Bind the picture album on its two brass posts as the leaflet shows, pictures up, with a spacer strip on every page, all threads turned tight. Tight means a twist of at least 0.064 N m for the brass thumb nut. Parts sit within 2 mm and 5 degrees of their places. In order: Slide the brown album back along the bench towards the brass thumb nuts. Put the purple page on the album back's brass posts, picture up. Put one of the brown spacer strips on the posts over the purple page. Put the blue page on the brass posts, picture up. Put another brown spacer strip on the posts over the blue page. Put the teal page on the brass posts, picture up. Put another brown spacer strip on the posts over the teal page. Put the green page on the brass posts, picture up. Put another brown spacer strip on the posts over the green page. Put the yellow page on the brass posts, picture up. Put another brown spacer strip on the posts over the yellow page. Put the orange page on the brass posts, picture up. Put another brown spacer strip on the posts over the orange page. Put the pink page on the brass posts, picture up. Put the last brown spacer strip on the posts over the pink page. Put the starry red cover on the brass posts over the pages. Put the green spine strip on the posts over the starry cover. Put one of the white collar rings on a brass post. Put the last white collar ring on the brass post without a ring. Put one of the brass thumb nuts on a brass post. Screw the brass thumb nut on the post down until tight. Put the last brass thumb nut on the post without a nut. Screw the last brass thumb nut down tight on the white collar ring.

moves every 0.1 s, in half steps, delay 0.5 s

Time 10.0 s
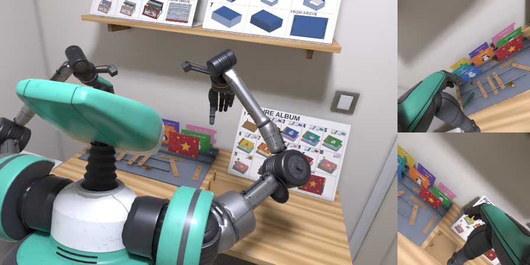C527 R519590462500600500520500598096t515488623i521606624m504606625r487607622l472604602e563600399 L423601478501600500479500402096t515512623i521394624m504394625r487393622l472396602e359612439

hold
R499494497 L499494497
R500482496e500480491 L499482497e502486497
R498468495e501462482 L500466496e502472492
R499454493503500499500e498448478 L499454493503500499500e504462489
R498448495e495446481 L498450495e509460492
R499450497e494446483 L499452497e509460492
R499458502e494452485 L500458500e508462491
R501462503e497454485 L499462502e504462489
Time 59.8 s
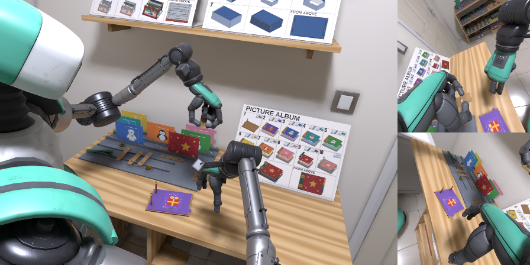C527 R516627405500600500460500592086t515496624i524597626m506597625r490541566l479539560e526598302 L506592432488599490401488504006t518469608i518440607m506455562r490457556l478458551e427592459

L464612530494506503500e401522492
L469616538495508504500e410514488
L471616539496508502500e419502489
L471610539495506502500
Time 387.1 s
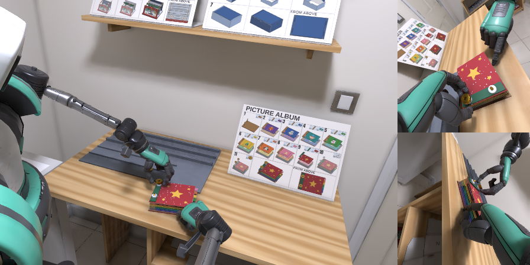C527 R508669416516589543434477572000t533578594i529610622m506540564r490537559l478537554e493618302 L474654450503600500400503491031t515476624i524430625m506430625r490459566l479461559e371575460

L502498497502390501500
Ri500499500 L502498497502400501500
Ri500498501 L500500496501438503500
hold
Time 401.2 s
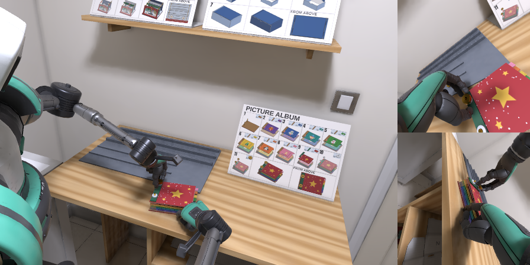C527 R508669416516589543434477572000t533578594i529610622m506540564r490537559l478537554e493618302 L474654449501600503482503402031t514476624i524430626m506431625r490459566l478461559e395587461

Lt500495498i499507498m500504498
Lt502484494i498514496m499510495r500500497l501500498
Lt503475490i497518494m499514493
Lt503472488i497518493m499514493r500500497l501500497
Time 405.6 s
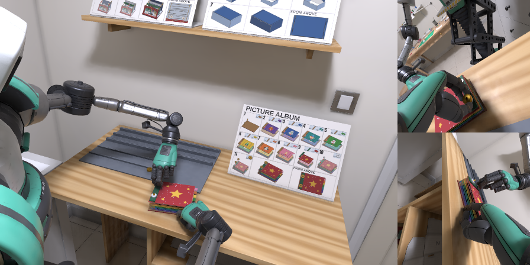C527 R509669416516589543434477572000t533578594i529611621m506540564r490537559l478537554e493618302 L475654450499600496519504598012t519468623i525437626m506443624r490457556l478458551e407584460

Ri500498501 L501500498500516500500
Ri500498501 L501500498500506500500
Lt495475490
Ri500499501
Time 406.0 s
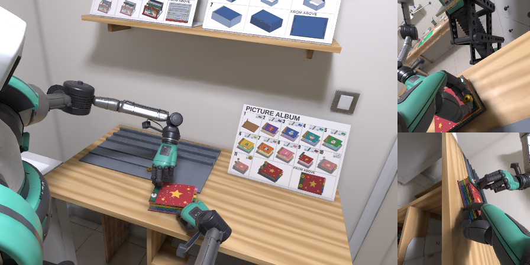C527 R508669416516589543434477572000t533578594i529610621m506540564r490537559l478537554e493618302 L475654450499600497520504598012t519468623i524437626m505443624r490457556l478458551e407584460

L500500500500506500500t494475489m501505498
L501500498500534500500
L501498498500558500500
L501498498499546502500
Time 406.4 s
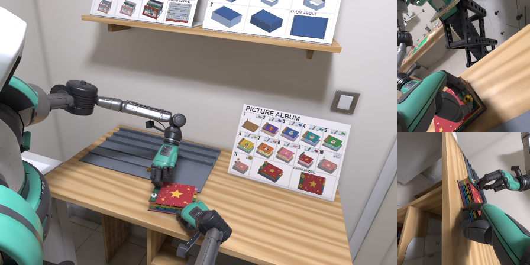C527 R508669416516589543434477572000t533578594i529609621m506540564r490537559l478537554e493618302 L475654450499600497530504595012t519468624i524437626m505443624r490457556l478458551e410584459

Ri500499500
Ri499500500 Lt491476490m500503499
Ri500499500
hold
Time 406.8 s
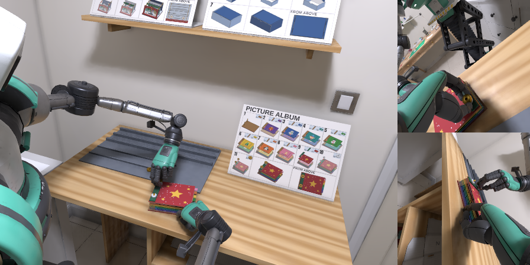C527 R508669416516589543434477572000t533578594i529609622m506540564r490537559l478537554e493618302 L475654450499600497539504592013t518468624i524437626m506442624r490457556l478458551e412584458

Ri500499500 Lt490476490
hold
L500498500501508498500
L501498498501520498500t489476490
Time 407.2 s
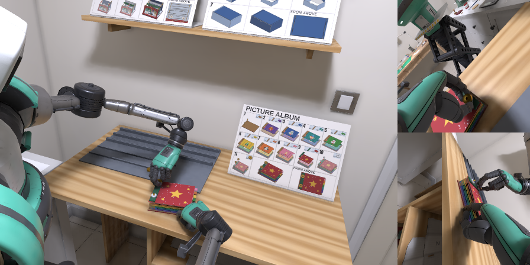C527 R509669416516589543434477572000t533578594i529610621m506540564r490537559l478537554e493618302 L475654450498600496556504583012t520468623i524437626m506444624r490457556l478458551e417584457

L499498497502522501500
Ri500498501 Lt500479492i497521493m500503499
Lt512488497i499511497m499508496
Lt510494499i500501501
Lt508496500m500510496
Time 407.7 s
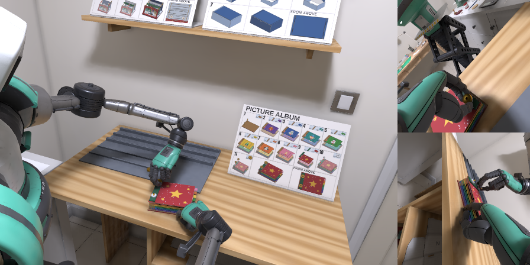C527 R508669416516589543434477572000t533578594i529610621m506540564r490537559l478537554e493618302 L475654450498600497557504582013t519468623i524437626m506444624r490457556l478458551e417584457

L500500500500488500500t505512506i502489504m501499501r500503510l501503509
L499502502498466499500i502489504e481496510
L499502502498462499500t504517505i502484504m500493500
Lt502520502i501485501m500488500
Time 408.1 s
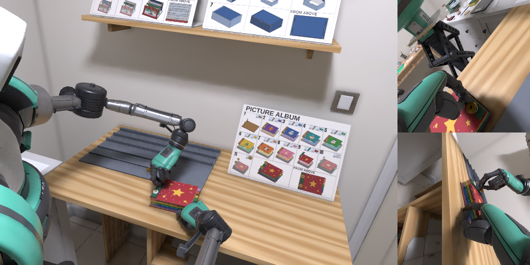C527 R508669416516589543434477572000t533578594i529610621m506540564r490537559l478537554e493618302 L475654450498600498565503576000t508451618i521455620m506443625r490457556l478458551e418584456

Lt501520501i500488500m500489500
L502500501500498500500t501517500
Ri500499500 L501500503t500517500m500494501
Lt499516500m500493501
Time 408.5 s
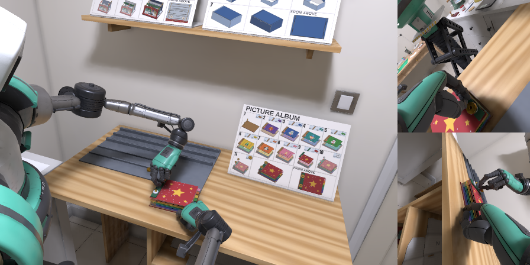C527 R508669416516589543434477572000t533578594i529610621m506540564r490537559l478537554e493618302 L475654450498600497556504583000t513457622i523446624m506443625r490460564l479461558e416584457

Lt499513501m500495501
Lm500499500
Lt499506501m500501500
Lt499505501m500502500
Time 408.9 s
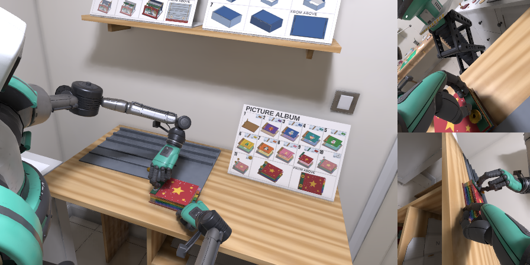C527 R508669416516589543434477572000t533578594i529610621m506540564r490537559l478537554e493618302 L475654450498600497548504588023t516471623i524431625m506435624r490460566l479461559e415584458

Lt499504501
L501502503t499503501
Lt499502501
L501498503t499501501
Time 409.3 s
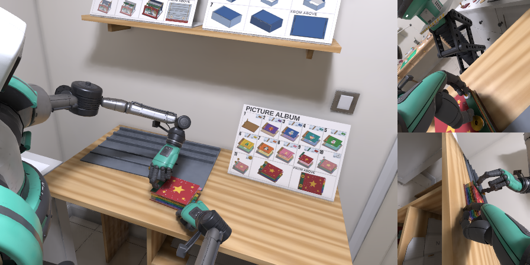C527 R508669416516589543434477572000t533578594i529610621m506540564r490537559l478537554e493618302 L475654450498600497548504588037t516481624i523430625m506428625r490460566l479461559e414584458

L502490501t499501501
L500478504500496500500i500499500m500499500
L494470510500486500500t501500500
L490472522500470500500t500498499
Ri500499501 L485482535500454500500t500497499
L481492542498444499500t500497499
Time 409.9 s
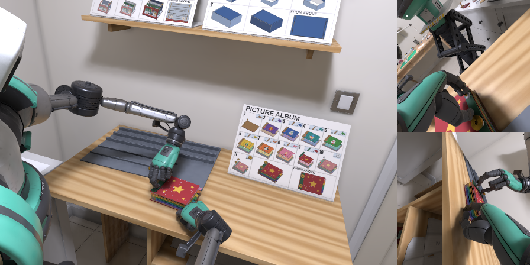C527 R508669416516589543434477572000t533578594i529610621m506540564r490537559l478537554e493618302 L475654450498600497548504588035t515480625i523430625m506430625r490460566l479461559e414583458

L481496546498438499500
L480500548500436500500e441488510
L479502550501436498500
L479510550501436498500
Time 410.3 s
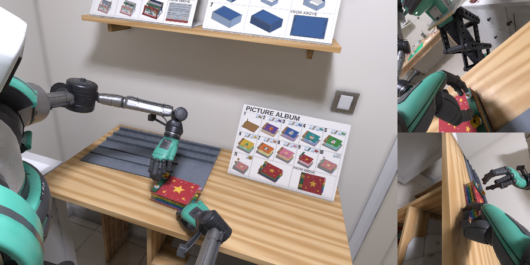C527 R509669416516589543434477572000t533578594i529610621m506540564r490537559l478537554e493618302 L474648453499600497534503594035t515479625i524429625m506429625r490460566l479461559e410582459

L478520547501436498500
L480526548501436498500
Ri501500500 L480532548501436498500
L480534548501438498500
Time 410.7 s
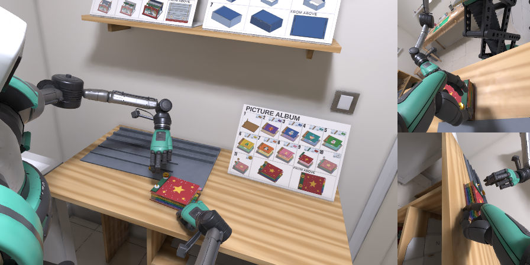C527 R509669416516589543434477572000t533578594i529610622m506540564r490537559l478537554e493618302 L470648463500600496488504599033t515477624i524429625m506429625r490460566l479461559e398580462

L479532545501440498500
L484526537501450498500
L488518525501464498500
L494510515500480500500
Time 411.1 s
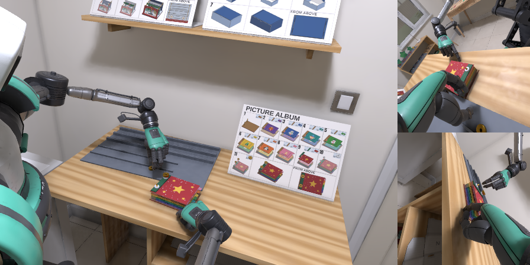C527 R508669416516589543434477572000t533578594i529610622m506540564r490537559l478537554e493618302 L466652474502600497443503582033t515477624i524429625m506429625r490460566l479461559e386579462

hold
hold
hold
hold
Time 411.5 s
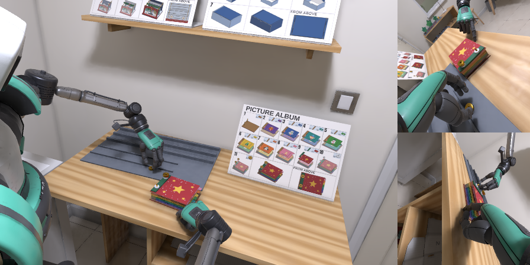C527 R508669416516589543434477572000t533578594i529610622m506540564r490537559l478537554e493618302 L462658483503600498415504553033t515477624i524429625m506429625r490460566l479461559e377578461

L500506500
L501516503503500499500
Ri500500499 L501524503
L501526503
L501520503
